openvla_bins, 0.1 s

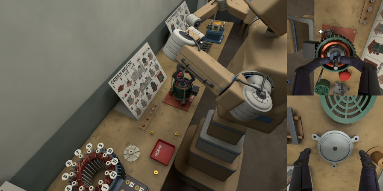R 341 -274 1279, 9 65 75, -49 69 -54, 126, tips 0 -75 146, 0 74 147. L 236 -78 987, 9 65 76, -94 -19 28, 22, tips 0 20 130, 0 -19 131. Base. Camera 862, -9 -65 -76

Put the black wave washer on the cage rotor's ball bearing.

128 128 128 128 128 128 254 128 128 128 128 128 128 128 128 128 128 128 128 43 128 130 128 128 126 128 128 128 128
